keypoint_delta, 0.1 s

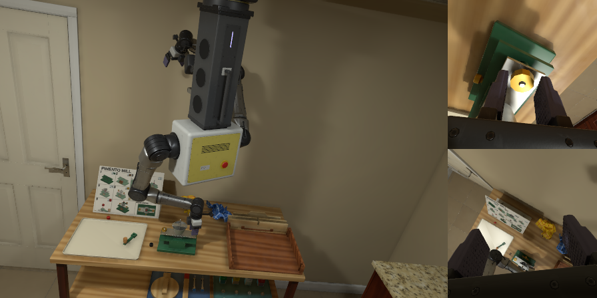R -234 318 1738, -36 81 46, 75 -4 66, 94. L 9 1183 1392, 0 100 0, 31 0 -95, 36. Base. Camera 1315, 7 42 91, 99 -16 0

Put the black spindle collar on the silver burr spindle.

R500500500 L500455500500500500500500500
